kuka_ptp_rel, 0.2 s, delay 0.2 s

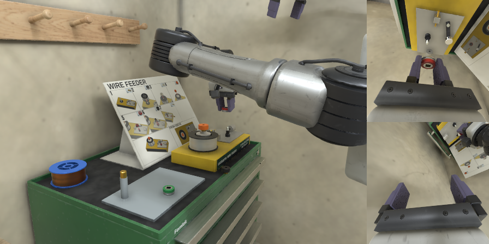R joints 135 20 -99 72 -68 97 -129, 554 -99 484, 34 0 -94, 0 100 -1, 94. L joints 105 29 -104 87 104 -67 -2, 609 90 165, 16 -26 -95, 85 53 0, 29. Torso joints 373. Base. Camera -256 635 351, 89 -39 -23, -40 -92 -1

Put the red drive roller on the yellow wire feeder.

R: PTP_REL {A1 0.04, A2 0.12, A3 -0.05, A4 0.01, A5 -0.06, A6 0.09, A7 -0.16}
L: PTP_REL {A1 -0.05, A2 -0.23, A3 0.05, A4 -0.12, A5 0.01, A6 0.10, A7 0.12}
L: GRIP(20.0)
SET_base({forward 0.2, left 0.1, turn_left 0.07})
